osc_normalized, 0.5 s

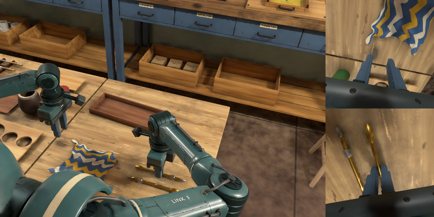R 483 -216 13, -1 0 -100, 100 1 -1, 8. L 475 128 87, 0 0 -100, -100 0 0, 30. Base. Camera -148 -415 816, 74 23 -63, 33 -94 4

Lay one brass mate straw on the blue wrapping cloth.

[-0.001, 0.009, 0.050, 0.000, 0.000, 0.000, 0.92, 0.000, 0.000, 0.000, 0.000, 0.000, 0.000, 0.46, 0.000, 0.000, 0.000]
